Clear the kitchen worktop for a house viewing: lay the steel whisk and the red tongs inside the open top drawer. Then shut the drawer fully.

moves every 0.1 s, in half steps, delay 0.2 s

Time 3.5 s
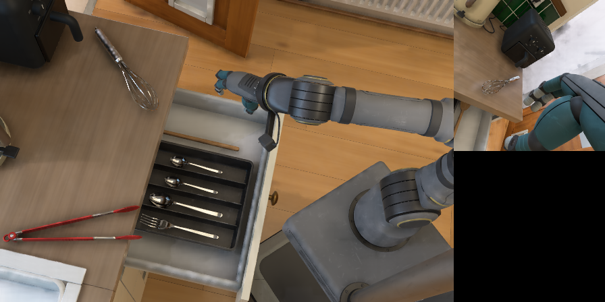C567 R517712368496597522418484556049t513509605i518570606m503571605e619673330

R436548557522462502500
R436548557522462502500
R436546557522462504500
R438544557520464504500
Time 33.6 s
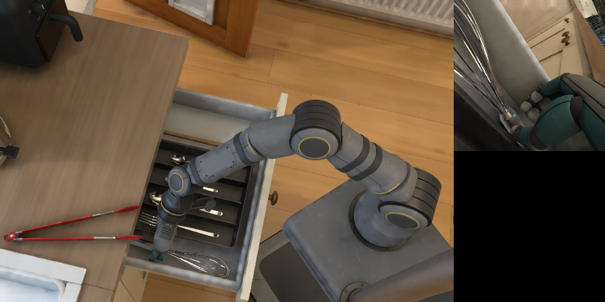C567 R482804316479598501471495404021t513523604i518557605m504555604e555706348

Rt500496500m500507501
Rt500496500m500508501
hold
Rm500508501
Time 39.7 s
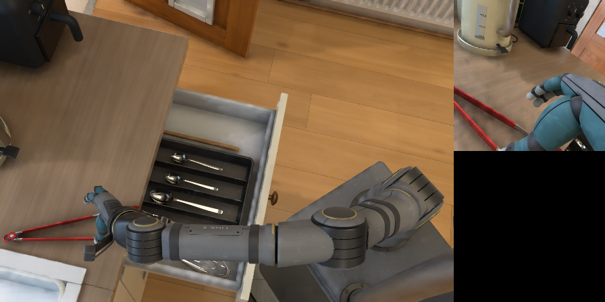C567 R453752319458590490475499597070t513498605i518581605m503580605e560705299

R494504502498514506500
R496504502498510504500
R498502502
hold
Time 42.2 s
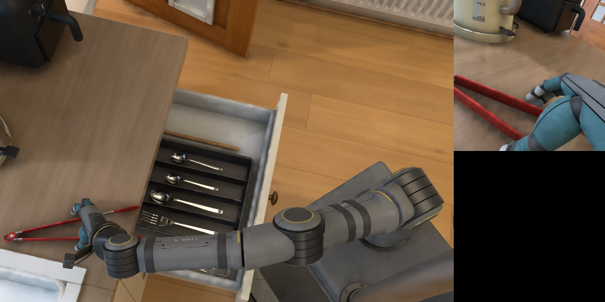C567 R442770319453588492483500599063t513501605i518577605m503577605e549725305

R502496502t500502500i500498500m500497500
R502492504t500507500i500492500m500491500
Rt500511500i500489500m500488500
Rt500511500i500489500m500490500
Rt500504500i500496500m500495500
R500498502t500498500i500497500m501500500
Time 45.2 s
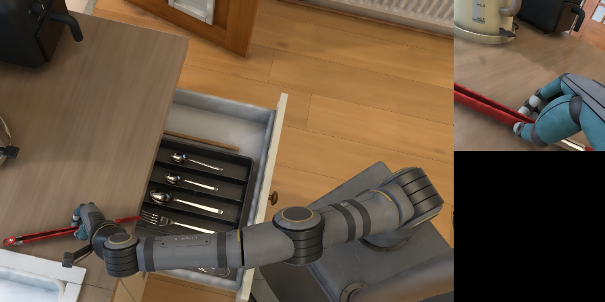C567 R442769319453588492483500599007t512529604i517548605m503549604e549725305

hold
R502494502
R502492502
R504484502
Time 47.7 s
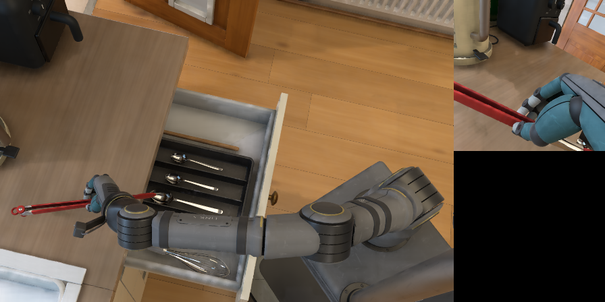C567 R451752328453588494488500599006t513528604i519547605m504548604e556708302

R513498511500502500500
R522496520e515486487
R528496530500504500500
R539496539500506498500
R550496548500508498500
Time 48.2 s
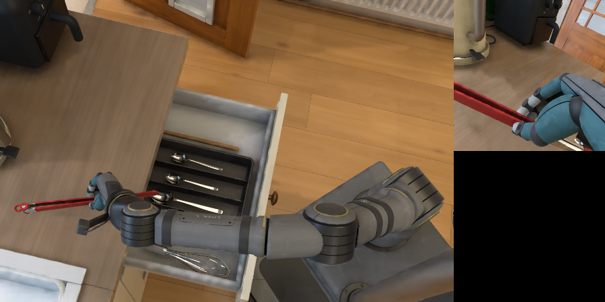C567 R453752331453588495489500599006t513528604i519547605m504548604e558706301

R561496557500510498500
R567496565500510498500
R574498568500510498500
R576498570500510498500
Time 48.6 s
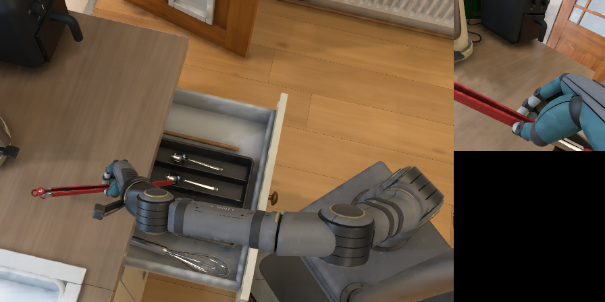C567 R462752339453588497494500600006t513528604i519547605m504548604e564700299

R578498570500510496500
R578498568500512496500
R578498566502512496500t504519493i498489495m499491495
R580498566502512496500
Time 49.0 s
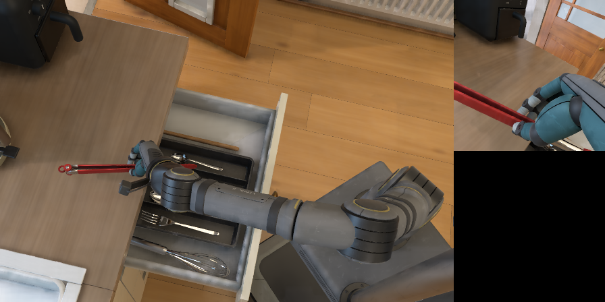C567 R474752350454589499499500600006t513528604i519547605m504548604e570693300

R580498566502510496500
R579498564500510496500
R581500562500510494500t501519493m501495497
R583502562500510494500
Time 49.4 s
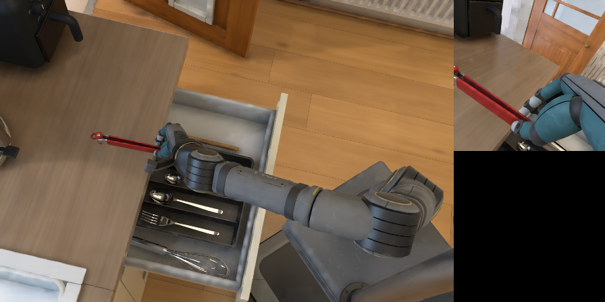C567 R487751360456590503505500600005t516528604i517548605m502545603e576687301

R587504559499510492500
R587506557499510492500
R587510553499508490500t499518493i500487495
R587512553499508488500
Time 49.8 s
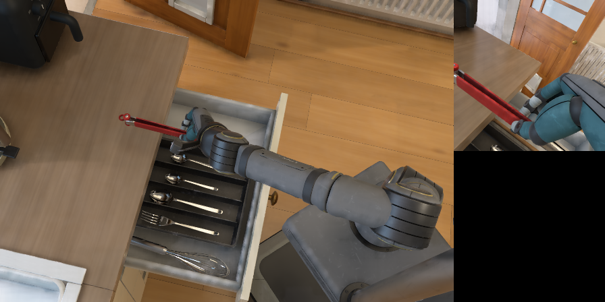C567 R501752370459591505510500599005t515529604i517548605m503546603e582683303

R586514551499508488500
R586516551497508486500
R584522551497508486500
R579526556497508484500
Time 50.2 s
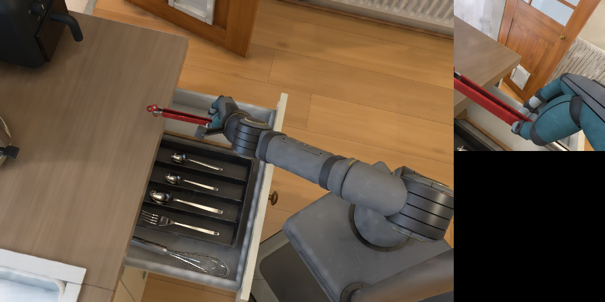C567 R515754378465594506515499599005t514529604i517548605m503546603e587680306

R567536561497510482500
R551544562496510480500
R535552555497508482500
R520558545497506484500
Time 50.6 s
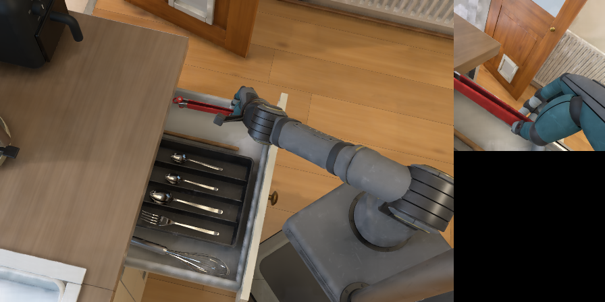C567 R527760387474597505520500598005t514529604i517548605m503546603e586679309

R511560531497506488500t499518493m501494497
R506556524497504490500
R505548518
R505538514500502494500
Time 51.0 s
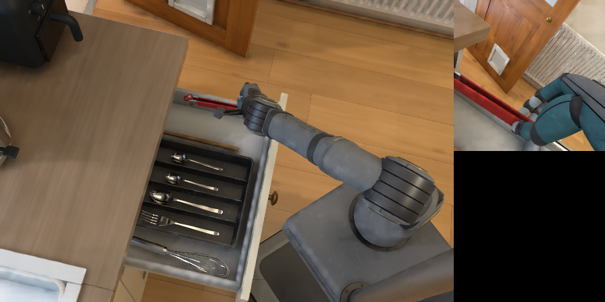C567 R529769392482598504523500597006t514529604i517548605m503546604e576683313

R505528510
R503518508
R502510506
hold
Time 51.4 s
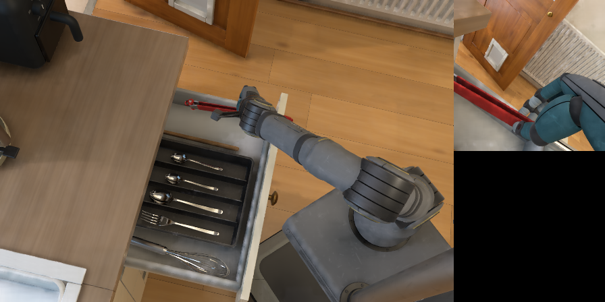C567 R530775394485599504524499597006t513529604i517548605m503547604e572686314

hold
hold
R500500502498500500500
R496502502t499518493m501493496
R492508505
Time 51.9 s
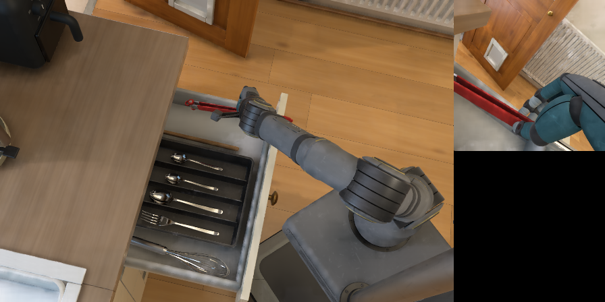C567 R530776394485599504524499597006t513529604i517548605m503547604e571686314

R488512505500498500500
R484518505
R481522508500496500500
R477530508
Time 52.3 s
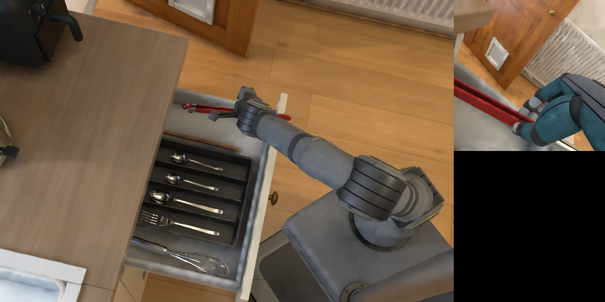C567 R528778395485599504523500597006t512529604i517547605m504547604e569687315

R475534510498496500500
R471538508498494502500
R469538509498494502500
R467538509500494506500
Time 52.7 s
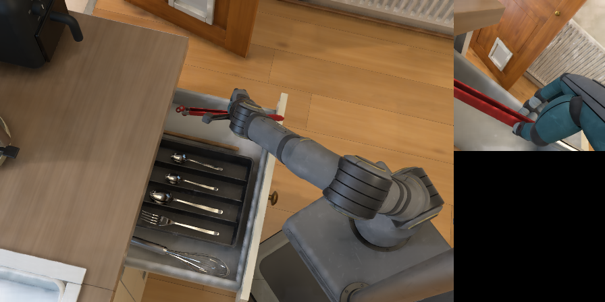C567 R524783396485599503521500598006t512528604i517547605m504547604e564691317

R469538511501494508500
R471538510501494514500
R475536510501494518500
R479536508504496522500
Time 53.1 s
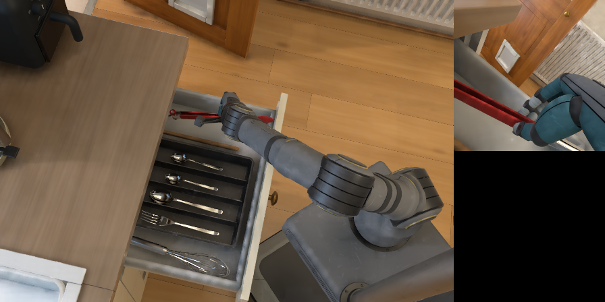C567 R518790397481598503518501598006t512528604i517547605m504547604e560695319

R483536507504496522500
R488538505504496522500
R494538502504498522500
R498536502504500522500
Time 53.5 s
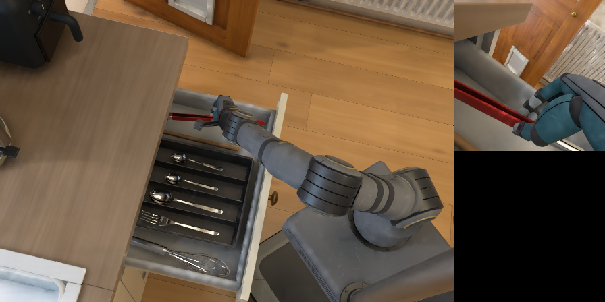C567 R515796399470595504515501599006t512528604i517547605m504547604e556700320

R500532502504500520500
R500528502503500516500
R502524502501500514500
R502518500501500512500
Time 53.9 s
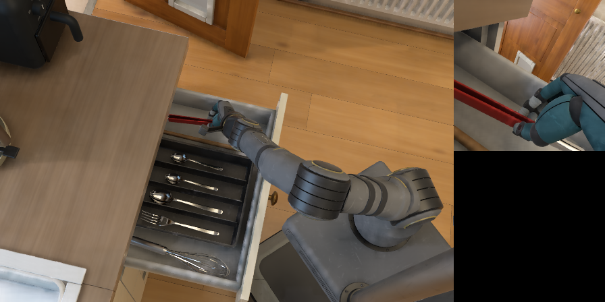C567 R514801399459591506515500599006t512528604i517547605m504547604e553704319

R502514500501500510500
R502510502t501518493i500489495m500491495
R502506502500500504500
hold
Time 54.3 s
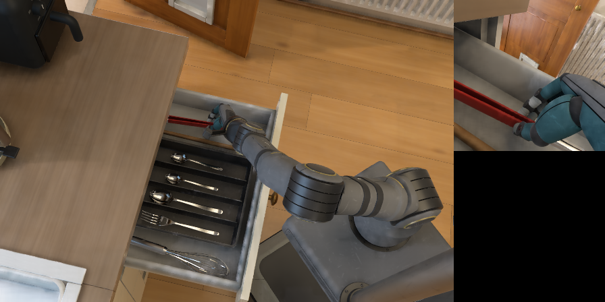C567 R514804399454589506515501599006t512528604i517547605m504547604e552707319

hold
hold
hold
R502500500
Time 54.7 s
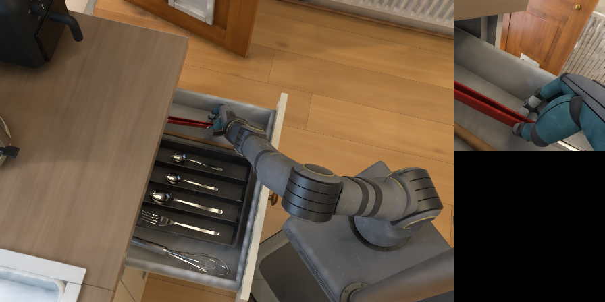C567 R514805399453588506515501599006t512528604i518546605m504547604e552707319

R502502500
R500504500
R500506502t502519493i499490496
R500508502
R502508502
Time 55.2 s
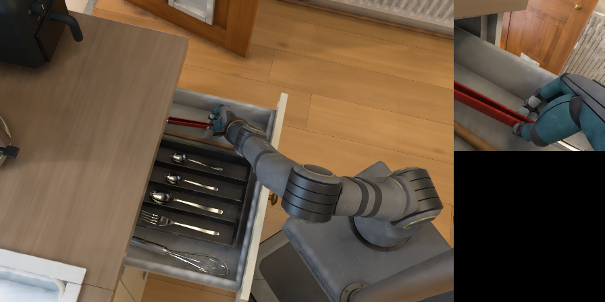C567 R514805399454588506515501599006t512528604i518546605m504547604e551708319

R502510502
R502508502
R500508502
R500508500
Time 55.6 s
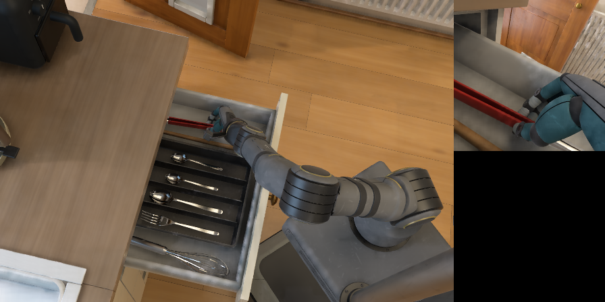C567 R514807399454588506515501599006t512528604i517547605m504547603e551709319

hold
R502504500
hold
hold
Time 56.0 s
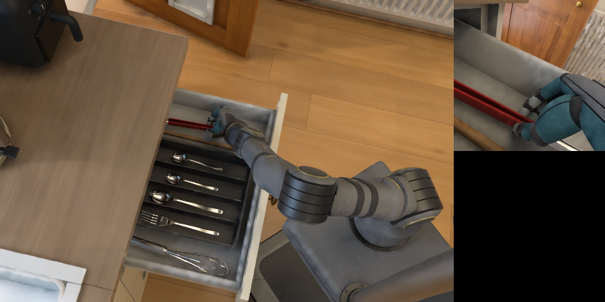C567 R513808399454588506515501599006t512528604i517547605m504547603e550710319

hold
Rt502514495i500492497m500494497
Rt501505499i500497499m500498499
Rt500499500i500501500m500501500
hold
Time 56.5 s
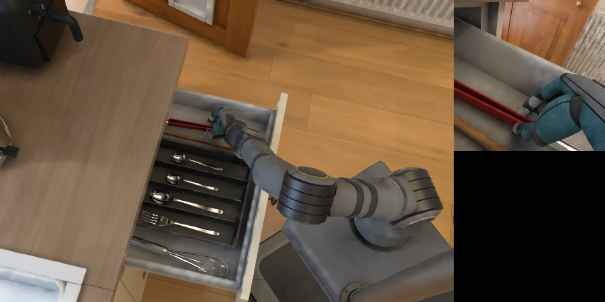C567 R514809399454588506515501599007t513528604i518547605m504547604e550710319

Rt500499500i500502500m500502500
Rt500500499i500501499m500501499
Rt500497499i500506499m500505499
Rt500492499i500513499m500511500
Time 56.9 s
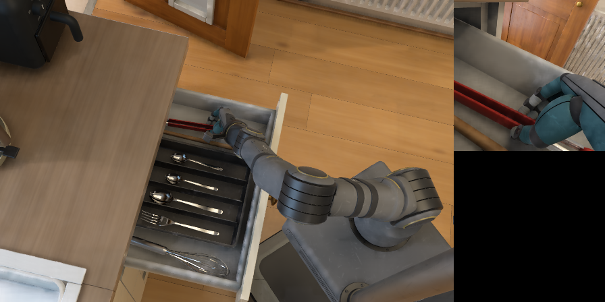C567 R514809399454588506515501599016t512522605i518551605m504552605e550710319

Rt500487499i499519499m500518500
Rt501483498i499524498m500518500
Rt501486499i500514500m500519499
Rt500492499i500504501m500509500
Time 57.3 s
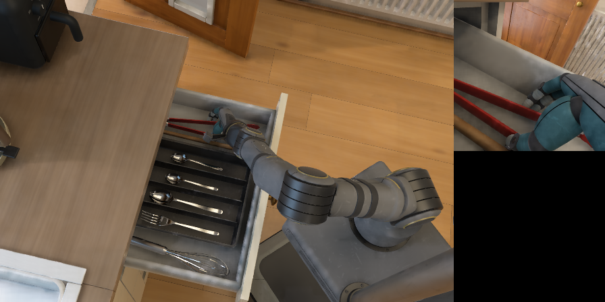C567 R514809398454588506515501599049t513508604i517570604m504569605e550710319

Rt500499500i501497501m500504500
Rt499503501
Rt500504501m499500500
Rt500504501
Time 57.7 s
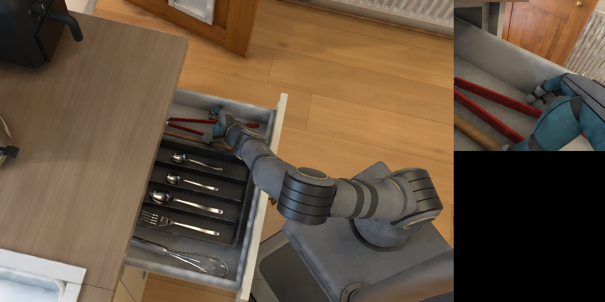C567 R513809398454588506515501599060t513502604i518574605m504575605e550710319

hold
Rt500503500m500501500
Rt499503500m500500501
Rt499503500m501500500
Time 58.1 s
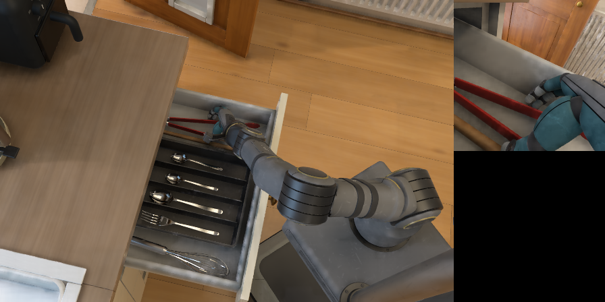C567 R513809398453588506514501599057t513504605i518574605m503574605e550710319

Rm500499500
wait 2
R500496502t499502500
R500488500
R500478500t499502500
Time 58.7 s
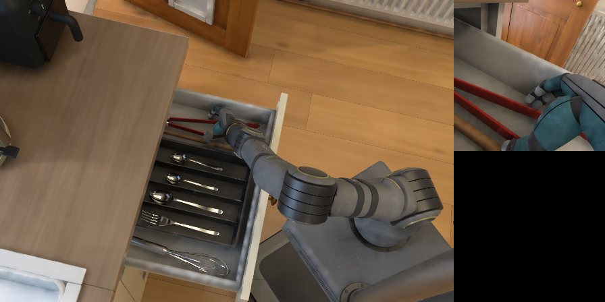C567 R514808398454588506515501599055t513505604i518574605m504573605e550710319

R502466498t500499500
R502456498
R504446498
R506438498502498500500
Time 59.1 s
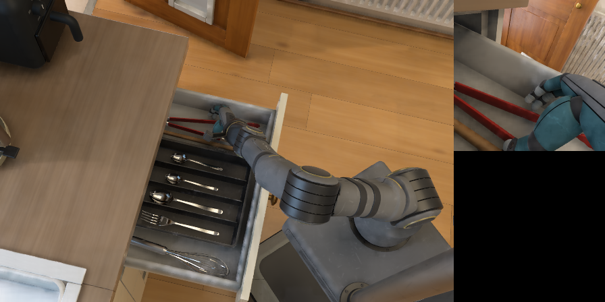C567 R514805398453588506515500599054t512507604i518574605m503573605e552706318

R508428497506492500500t500505500i500494500m500495500
R514422497512484499500t500511500i500488500m500489500
R516420497518474497500t500512500i500487500m500488500
R518426497522470496500t500511500i500488500m500488500e538464473
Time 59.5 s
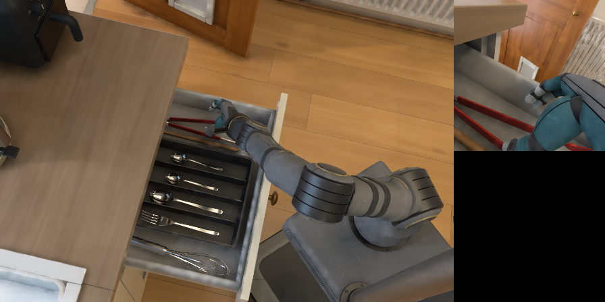C567 R514795397453588507512499599050t513508605i518571605m503571605e558699316

R518436497522466496500t500510500i500489500m500488500e534470475
R518444497522464496500t500509500i500496500m500495500e529476482
R520454496522464494500t500503500i500496500m500495500e527476490
R522462496521462492500t500504500i500497500e526478498
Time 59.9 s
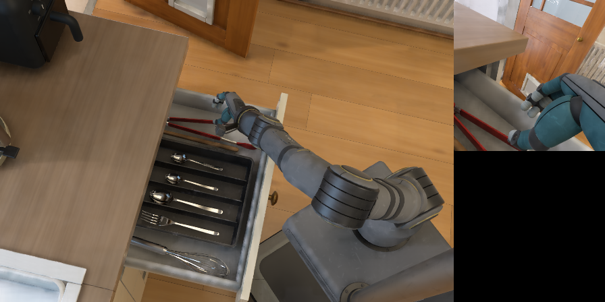C567 R517783397454588510495487599022t513521605i518556605m503556606e564693312

R524470496519462490500t500503499i500496499m500497499e524476504
R526474498517462489500t500501500i500499500m500499500e527474512
R530476498515462487500t500501500e529472516
R532478495513464485500i500501501e532470520
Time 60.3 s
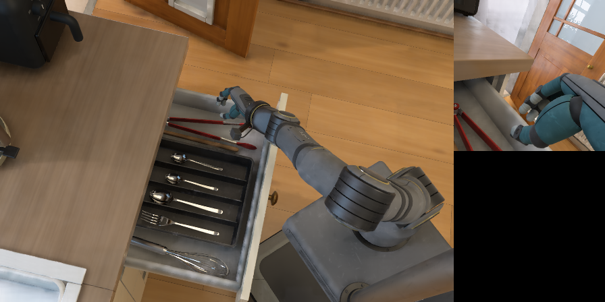C567 R520776396456589510474476594014t513526604i518552605m503553605e568689312

R532480495513464483500e536468523
R532482495511464483500e538468525
R534486497511462481500e540470529
R534486495511462481500e543470531
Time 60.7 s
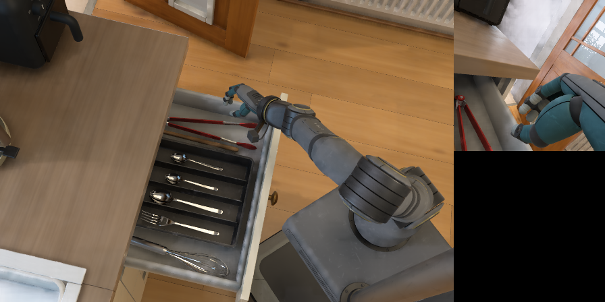C567 R525773395462592509453472584014t513526605i518553606m503553606e573684315

R536490495509462481500e543470531
R536492495509462483500e543472533
R536494495507462483500e541476533
R538496495507460483500e539480533
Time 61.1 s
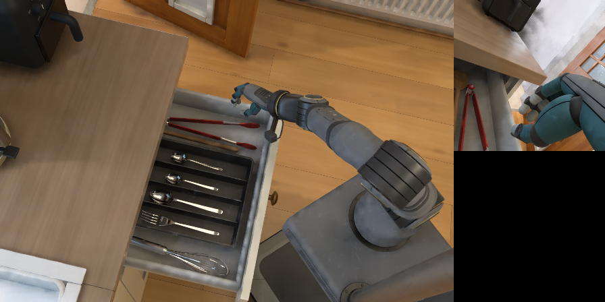C567 R530771394470595507434474570014t513526605i518553606m503553606e580679320

R538498495505460486500e532484529
R536500493505460486500e526488526
R536500493505460486500e518492523
R533500491505460486500
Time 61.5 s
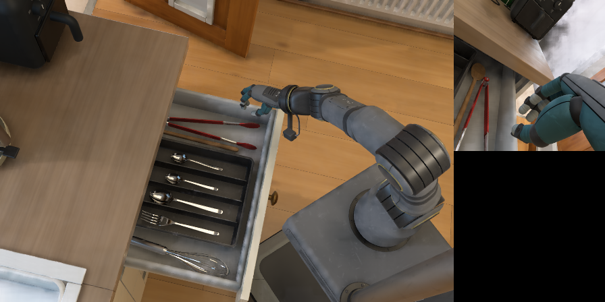C567 R536770393477597505418478553014t513526605i518553606m503553606e585677325

R536500493503460486500
R536500493503460486500
R537502491503458488500
R539502491505458490500
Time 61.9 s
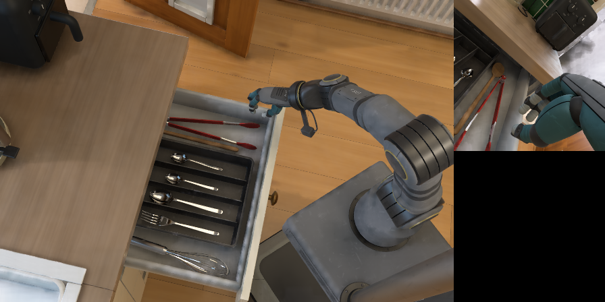C567 R542771391484599504407484532014t513526605i518553606m503553606e587676328

R545502490503458492500
R551504488504458494500
R559510485504458496500
R569520482504458500500
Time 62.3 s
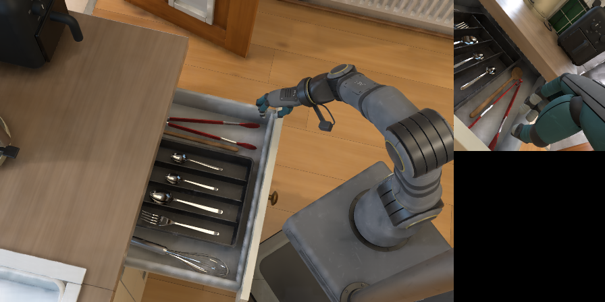C567 R548771390489599503401489509014t513526605i518553606m503553606e587676331

R575534480504460502500
R576546478504462504500
R567560479504468506500
R549572482505476508500
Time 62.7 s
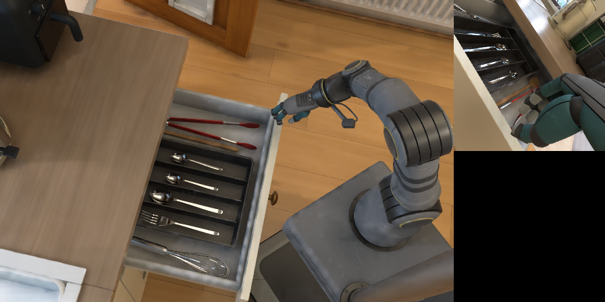C567 R559775386488599504402489486014t513526605i518553606m503553606e585677337

R531580487505484508500
R515584493503490508500e438564575
R508582495502492506500e445566571
R504576498502496506500e455566564
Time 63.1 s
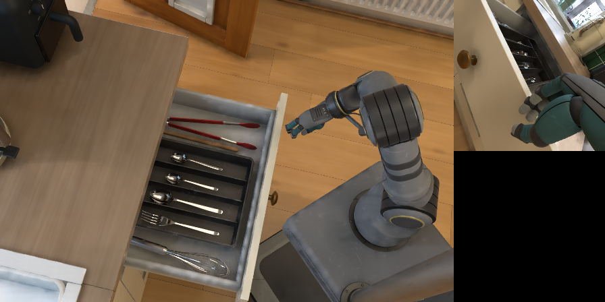C567 R566786383484599505405486472014t513526605i518553606m503553606e576685348

R504570498
R502562498502498504500
R500554500
R500548500500500504500
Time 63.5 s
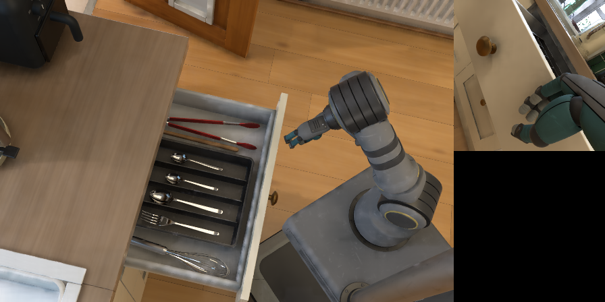C567 R567798383481598505406483470014t513526605i518553606m503553606e570695358

R502540500
R502534500500500502500
R502526500
R500520500
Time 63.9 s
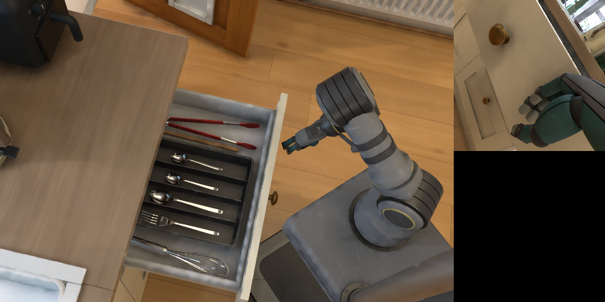C567 R567806382479598505407481469014t513526605i518553606m503553606e568701364

R500512502
R500506502
hold
hold
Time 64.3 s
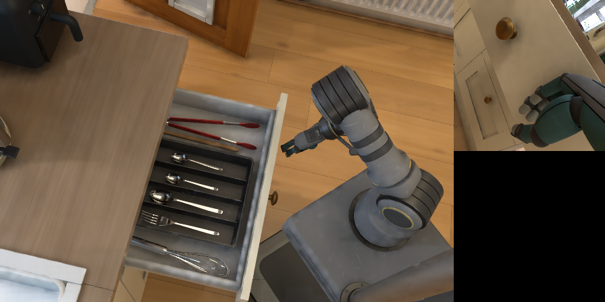C567 R567809382479598505407481469014t513526605i518553606m503553606e567704365

hold
R500500500500500502500
hold
R498500500
R494500502500500500500
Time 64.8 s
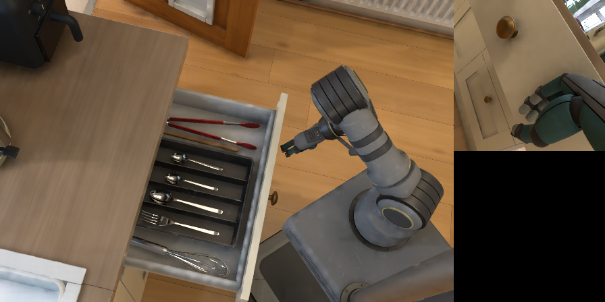C567 R567810382478597506407481469014t513526605i518553606m503553606e567704366

R490498503
R486498505
R484498503
R484500503
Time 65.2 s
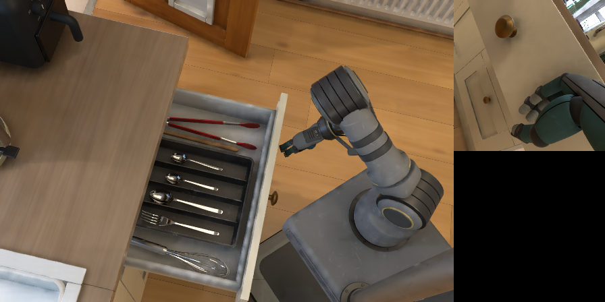C567 R566810383478597506407481469014t513526605i518553606m503553606e567704365

R484500505
R484498505
R480498506
R473500508
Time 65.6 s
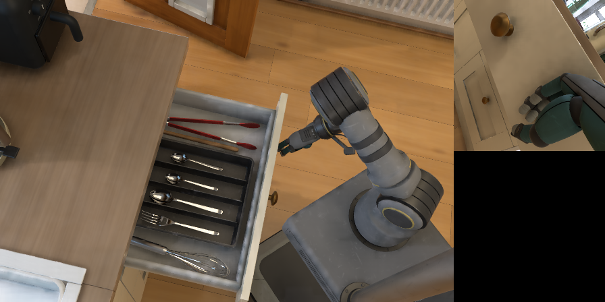C567 R563809383478597506407481469013t513526605i518553606m504551605e567703364

R467500509e489500485
R463500511m499503500
R457500511
R451500514
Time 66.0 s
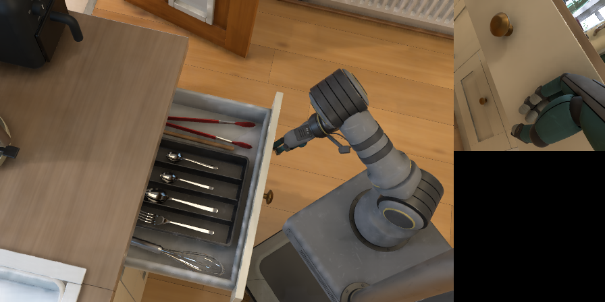C567 R559810384478597506407481468013t513526605i518553606m504551605e565703362

R445500514m499504501
R441498515
R439498515
R439498515
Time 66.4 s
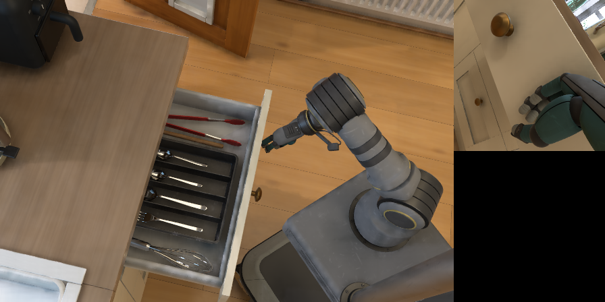C567 R551810386478597506407481468014t513526605i518553606m504552605e564703360

R439498515m499504501
R439498515
R439498515
R439496515
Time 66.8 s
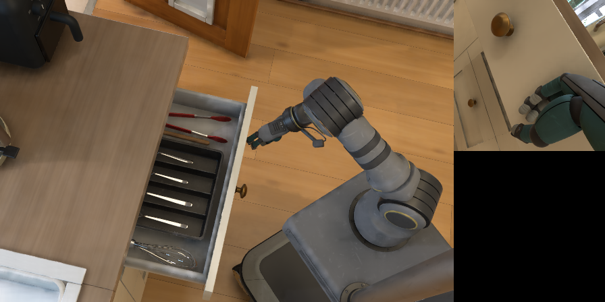C567 R542810388478597506407481468014t513526605i518553606m503553605e563703358

R439496515m500503500
R439496515e485508487
R439498515
R439496515
